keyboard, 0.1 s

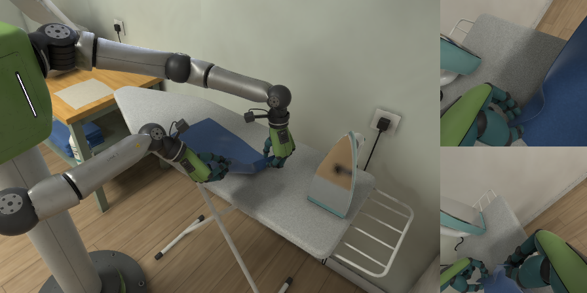R 17 603 662, 75 34 56, 32 55 -77, 0, tips 14 40 125, 23 48 125, 6 51 126, -10 43 56, -22 42 51. L 161 683 772, -20 90 38, -43 -43 79, 14, tips 15 -32 124, 23 -62 125, 7 -61 125, -10 -40 66, -21 -39 60. Camera 1590, 0 63 77, 100 0 0

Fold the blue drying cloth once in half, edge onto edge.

L> x2 thumb 0 -1 0 index 0 2 1 middle 0 2 0
